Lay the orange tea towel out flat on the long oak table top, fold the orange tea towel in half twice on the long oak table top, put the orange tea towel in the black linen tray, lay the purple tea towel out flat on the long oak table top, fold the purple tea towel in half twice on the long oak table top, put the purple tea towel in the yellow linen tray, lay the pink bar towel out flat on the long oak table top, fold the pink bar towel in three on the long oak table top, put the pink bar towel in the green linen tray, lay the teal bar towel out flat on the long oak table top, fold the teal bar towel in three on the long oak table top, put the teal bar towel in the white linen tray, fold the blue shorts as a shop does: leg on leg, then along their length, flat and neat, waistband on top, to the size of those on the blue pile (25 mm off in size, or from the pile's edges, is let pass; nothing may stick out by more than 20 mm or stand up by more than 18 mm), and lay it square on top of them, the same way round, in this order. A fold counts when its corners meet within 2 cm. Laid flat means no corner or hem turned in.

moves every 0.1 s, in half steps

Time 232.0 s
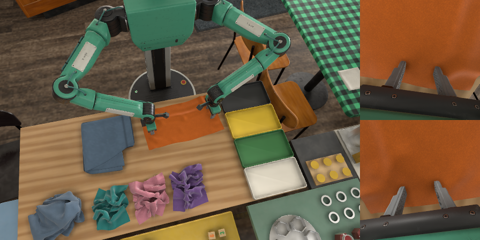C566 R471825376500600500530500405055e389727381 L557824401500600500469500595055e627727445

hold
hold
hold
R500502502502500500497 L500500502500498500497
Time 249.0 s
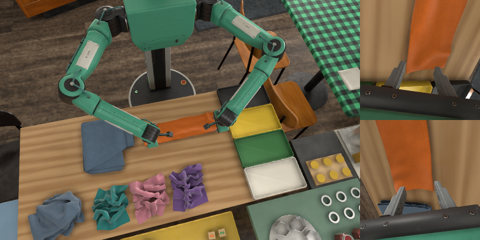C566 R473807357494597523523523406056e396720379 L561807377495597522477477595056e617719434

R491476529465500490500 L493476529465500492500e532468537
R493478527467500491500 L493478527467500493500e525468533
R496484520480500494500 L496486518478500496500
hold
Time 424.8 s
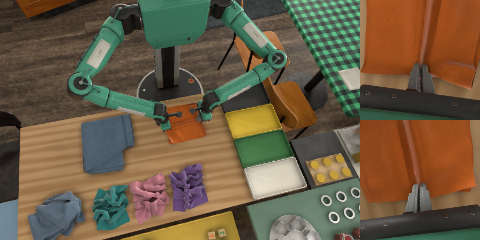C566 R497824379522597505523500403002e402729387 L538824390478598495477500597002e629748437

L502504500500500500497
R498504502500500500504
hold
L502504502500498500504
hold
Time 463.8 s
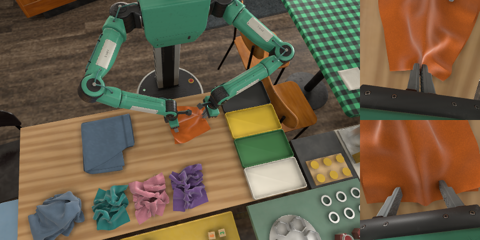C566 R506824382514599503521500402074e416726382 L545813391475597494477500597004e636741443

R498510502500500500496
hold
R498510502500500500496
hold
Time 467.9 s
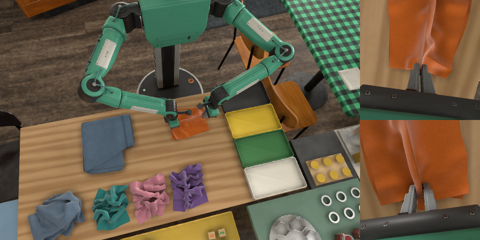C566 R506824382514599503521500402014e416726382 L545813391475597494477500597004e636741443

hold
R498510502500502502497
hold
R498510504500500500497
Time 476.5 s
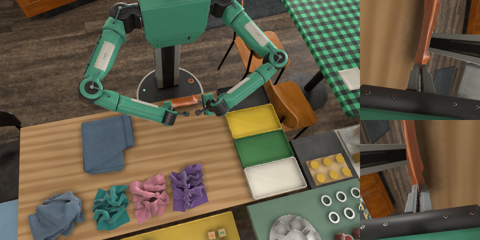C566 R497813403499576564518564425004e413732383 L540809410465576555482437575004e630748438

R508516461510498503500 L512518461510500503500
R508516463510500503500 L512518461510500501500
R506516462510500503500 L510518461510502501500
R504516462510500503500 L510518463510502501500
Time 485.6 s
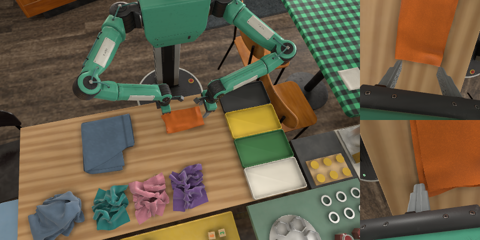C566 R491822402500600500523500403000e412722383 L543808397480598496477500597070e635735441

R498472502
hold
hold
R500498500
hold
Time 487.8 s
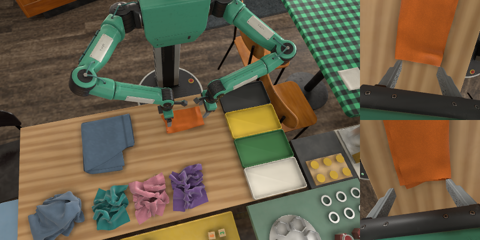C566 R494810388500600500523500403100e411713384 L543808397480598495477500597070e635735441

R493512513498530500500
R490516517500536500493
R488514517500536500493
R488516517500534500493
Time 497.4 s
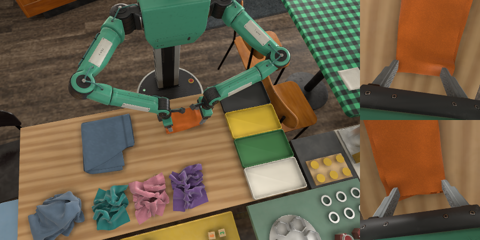C566 R497820382513599503523500403084e406723385 L539820393480598495477501597084e631743437

R500522502e510510497 L502524502e496508500
R500522502502498500500e508512497 L502524502
R500522504 L502522502
L502514504502500500500
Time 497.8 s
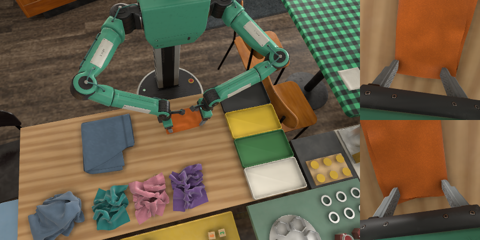C566 R497824383513599504524501403083e408725384 L539824393480598495477500597083e630745437

R500512502
L502510502
hold
R500512502498500500496 L502510502500500500496
hold
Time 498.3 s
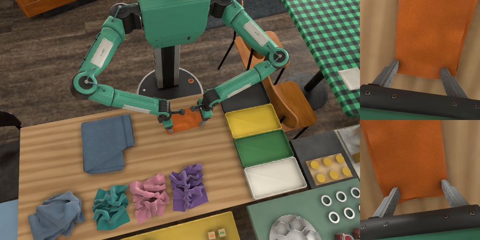C566 R497824383513599504524501403080e408725384 L539824393479598495477500597081e630745437

R500512502498500498496 L502510502500500498496
hold
R498512500498500500496 L502510502500500500496
hold
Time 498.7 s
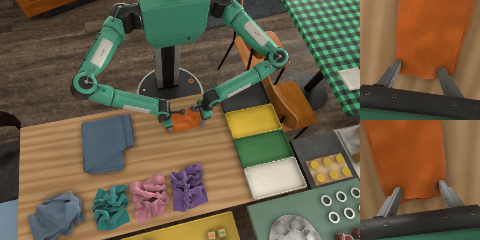C566 R497824383513599504524501403073e408725384 L539824393480598495477500597074e630745437

R500512500498500500496 L502510502500500500496
hold
R498512500498500498496 L502510502500500498496
hold
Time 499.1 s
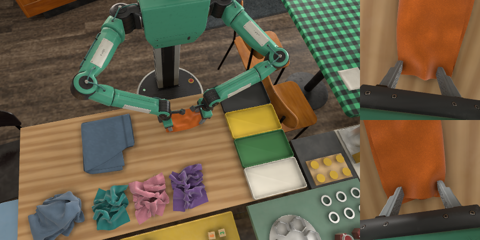C566 R497824383513599504524501403067e408725384 L540824393480598495477500597067e630745437

R498512500498502500496 L502510502500500500496
hold
R500512500498500500496 L502510502500500500496
hold
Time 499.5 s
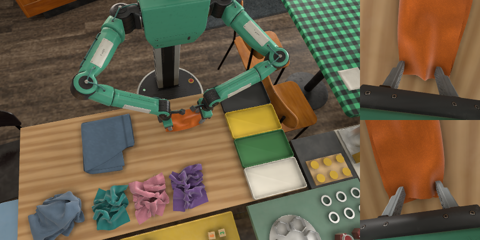C566 R497824383513599504523501403061e408725384 L540824393479598495477500597060e630745438

R498512498498500498496 L502510502500500498496
hold
R498512500498500500496 L502510500500500500496
hold
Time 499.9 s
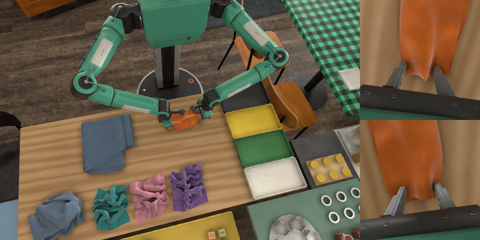C566 R497824383513599504523501403054e408725384 L540824393479598495477500597053e630745437

R498512500498500500496 L502510502500500498496
hold
R498512498498500500496 L502510502500500500496
hold
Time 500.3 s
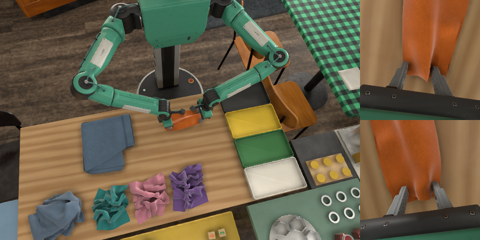C566 R497824383513599504524501403048e408725384 L540824393480598495477500597046e630745437

R500512500498500500496 L502510502500500500496
hold
R498512500498500500496 L502510502500500498496
hold
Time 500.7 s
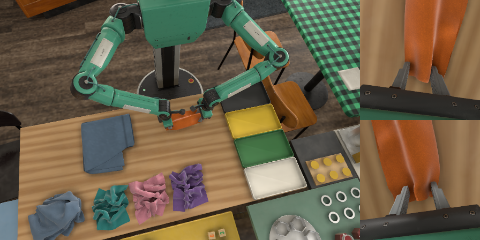C566 R497824383513599504524501403042e408725384 L540824393480598495477500597039e630745437

R498512500498500500496 L502510502500500500496
hold
R498512498498500498496 L502510502500500500496
hold
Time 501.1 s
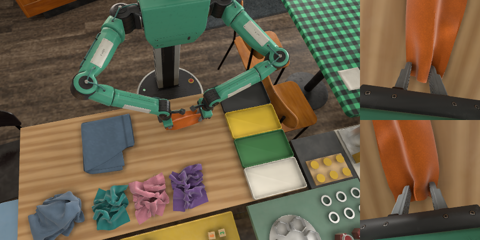C566 R497824383513599504524501403037e408725384 L540824393479598495477500597033e630745438

R498512500498500500496 L502510502500500498496
hold
R498512500500500500496 L502510502502500500496
hold
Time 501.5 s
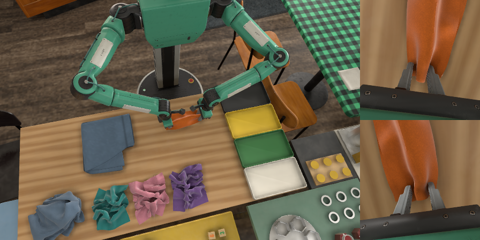C566 R497824383513599504524501403032e408725384 L540824393479598495477500597027e630745438

R498512500498502500496 L502510502500498498496
hold
R498512500500500500496 L500510502500500500496
hold
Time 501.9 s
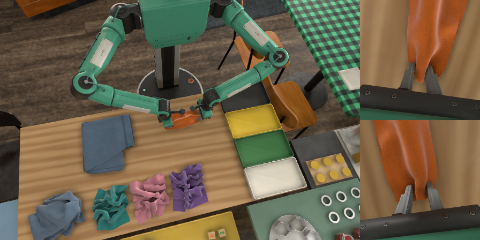C566 R497824383513599504523501403027e408725384 L540824393480598495477500597021e630745437

R498512500498500500496 L502510502502500500496
R498512500498500500500
R498512500500500500496 L502510502500500498496
hold
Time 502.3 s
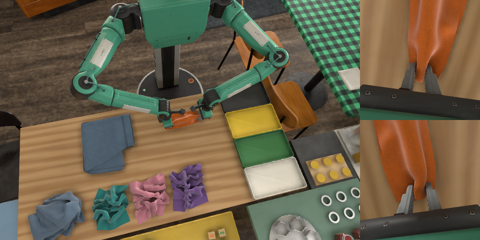C566 R497824383513599504523500403023e408725384 L540824393480598495477500597019e630745437

R498512502500500500496 L502510502500500500496
hold
R498512502500500500496
hold
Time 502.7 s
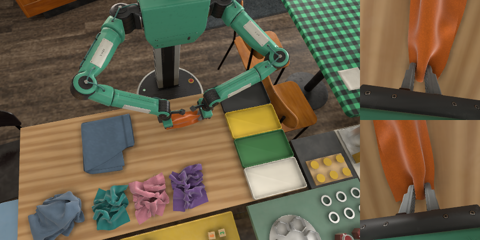C566 R497824382513599504523500403019e408725384 L540824393480598495477500597018e630745438

R498512504500500500496
hold
hold
hold
R498514504500500500493 L502510502500500500504
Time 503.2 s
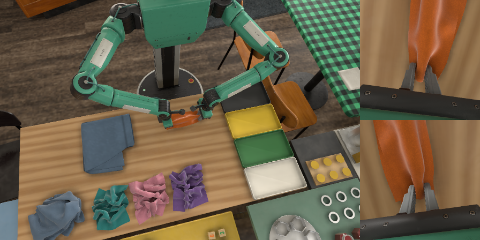C566 R497824382513599503523500403017e408725384 L540824393480598495477500597018e630745438

hold
hold
L502510502502500498504
R498512504500500500494
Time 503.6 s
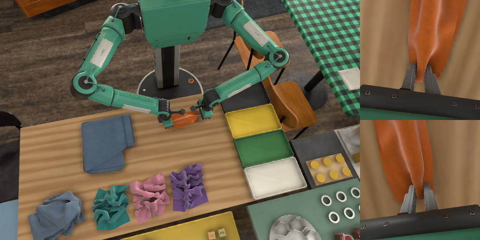C566 R497824382514599503523500403015e408725384 L540824393480598495477500597017e630745438

hold
hold
R498510504 L502508502
R498506504 L502504502
R498502504 L502502502
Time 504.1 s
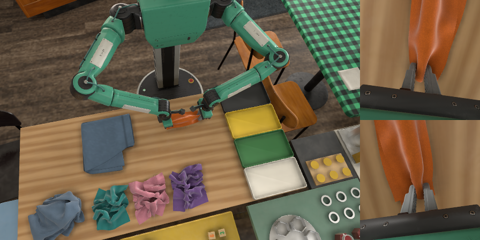C566 R497823382514599503524500403014e408725385 L540824393480598495477500597017e630745437

R498500504 L502498502
R500500502
R500500502
hold
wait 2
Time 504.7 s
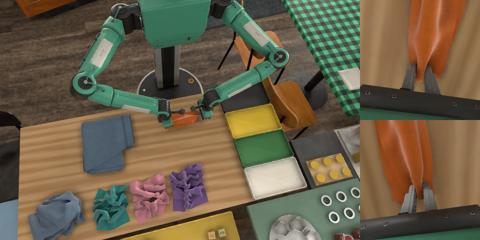C566 R497823382514599503524500403014e407725385 L540823393480598496477500597017e630744437

R498490504 L500490504
R498480504 L500482504
R500474504500500500504 L500476504500500500504
R500474504 L500474504
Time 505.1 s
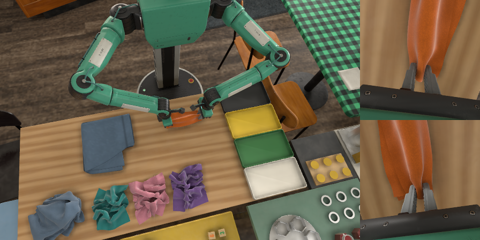C566 R497820383514599503523500403013e406723385 L540820394480598496477500597016e631743438

R500476502 L500474504
R502476502 L500474504
R507470507 L505470509
R513462511e512478497 L513464511
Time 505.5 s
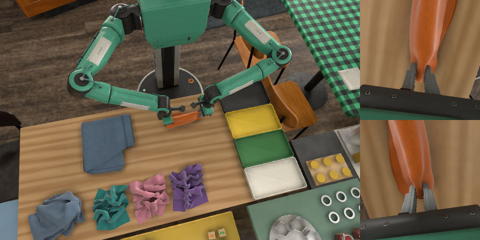C566 R497814383514599503523500403013e406720385 L540814394480598496477500597016e632740438

R517460516 L517462514
R517460516 L517460514
R517462516 L517458514e517472514
R515464514 L515462514
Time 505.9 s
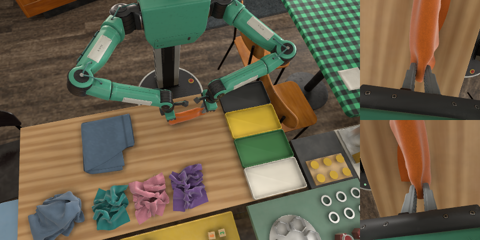C566 R501806386514599503523500403013e408715385 L544806397480598496477500597016e636735441

R509476509 L509476509
hold
hold
hold
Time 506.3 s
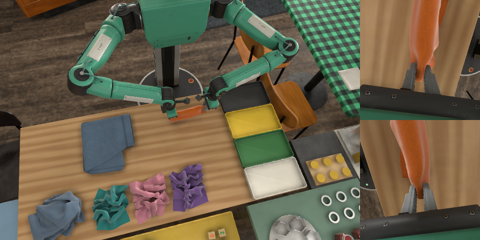C566 R502803387514599503523500403013e408714385 L545803398480598496477499597016e637733443

hold
hold
hold
R528498517 L529496515
R557494530 L557494530
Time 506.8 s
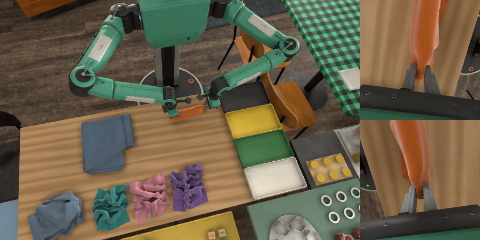C566 R506803389514599504523500403013e410714384 L549803399480598496477500597016e639733444

R572492539 L573490537
R570490539 L571490537
R565492537e574496487 L565490535
R563490534 L563490534500500500500
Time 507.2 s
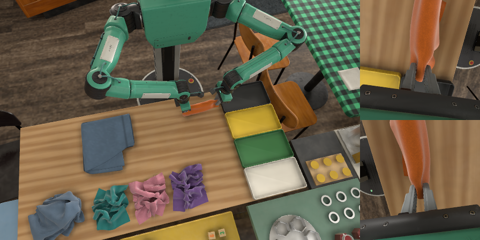C566 R521802396513599503523500403013e426714380 L564801407480598495477500597016e649731459

R567490535 L563490534
R569492537 L565492537
R569496537 L569494537e529484573
R569498537e578504502 L571498537
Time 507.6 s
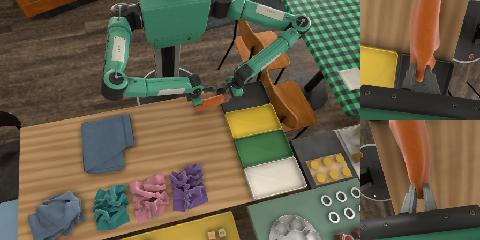C566 R536801404513599503523500403013e442714379 L579800414479598495477500597016e657729476

R569500539 L571500535
R571500537 L573502537
R571502535 L571502537
R571500535 L569500535
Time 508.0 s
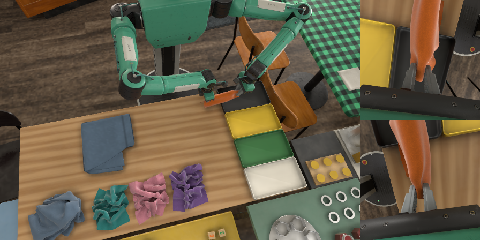C566 R552801411513599503523500403013e459716381 L595800422479598495477500597016e661727494

R571500537 L571502535
R571500537 L573502535
R571500537 L573500535
R567500535 L567500533
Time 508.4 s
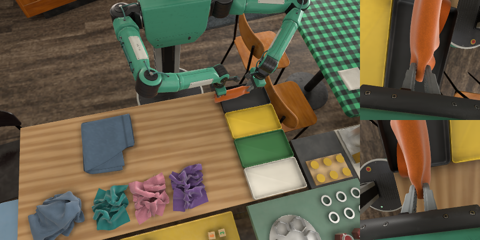C566 R568801419513599503523500403013e475718385 L611801429479598495477500597016e662726511

R555506530 L554504527
R542510524e550510523 L542510522
R538512520 L536512522e497500530
R538512520 L536512522
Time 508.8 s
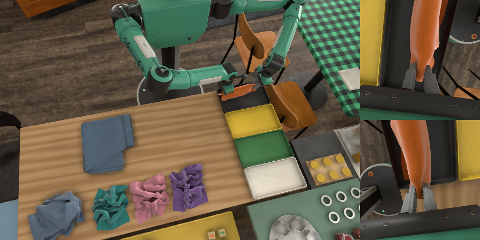C566 R578804424513599503523500403013e486720390 L621803434479598495477500597016e662727521

R538510522 L538510522
R534514519 L536512522
R521506510 L523504514
hold
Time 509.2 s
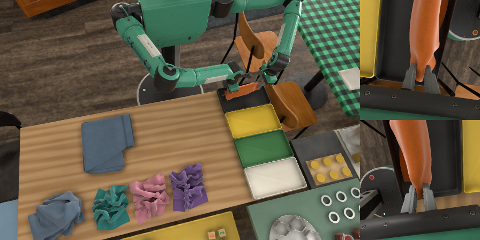C566 R584806427513599503523500403013e494723394 L627806437479598495477500597016e661725526

hold
hold
hold
hold
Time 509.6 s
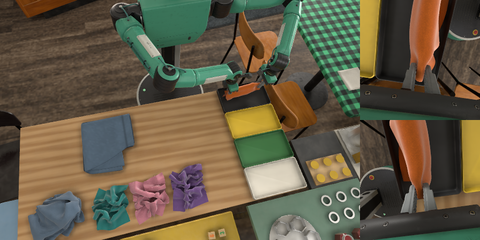C566 R584806427513599503523500403013e493723394 L627806437480598495477500597016e661725526

hold
R496498502
hold
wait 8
L496498500
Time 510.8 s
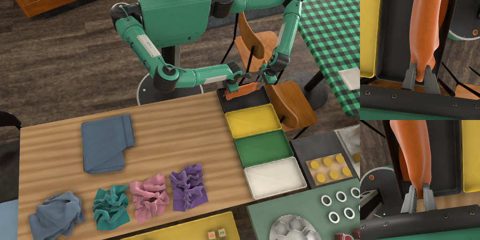C566 R584806427513599503523500403013e493723394 L627806437480598495477500597016e661725526

hold
hold
hold
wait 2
R494476499 L494476501
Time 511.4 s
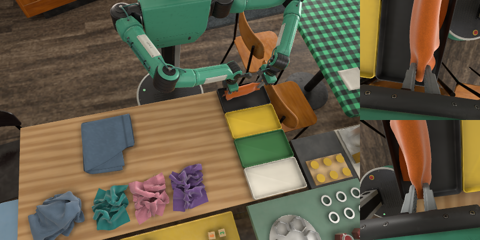C566 R584806427513599503523500403013e493723394 L627806437480598495477500597016e661725526

R492454497 L490456501
R490444497 L488446499
R490446499 L488448499
R492446499 L492448497
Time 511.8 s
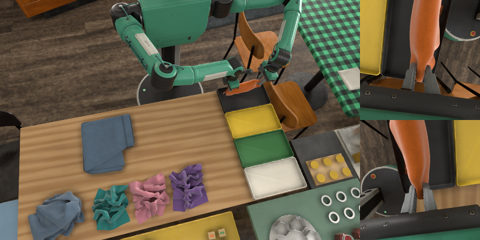C566 R582796426514599503523500403013e491717392 L625796437480598495477500597016e661724527

R486452497 L486452497
R461468492 L459468490
R431484483 L429484483
R414492477 L414494477
